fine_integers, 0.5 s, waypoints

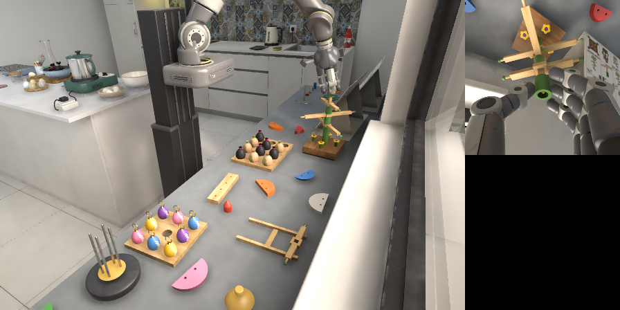R 590 210 1095, 21 18 -96, -40 91 9, 23, tips 0 -24 175, 30 18 177, 0 22 178, -30 19 177. Base. Camera 840 -1044 1451, -45 76 -48, 87 49 -3
58999,21020,109527,-5784,28266,2037,2253,0,-2353,17510,3034,1825,17715,0,2230,17799,-3034,1891,17701,0,0,0

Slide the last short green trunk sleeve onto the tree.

59061,21039,108541,-5776,28262,2043,791,0,-2020,17389,3034,1816,17721,0,1694,17644,-3034,1951,17711,-7,2,-1
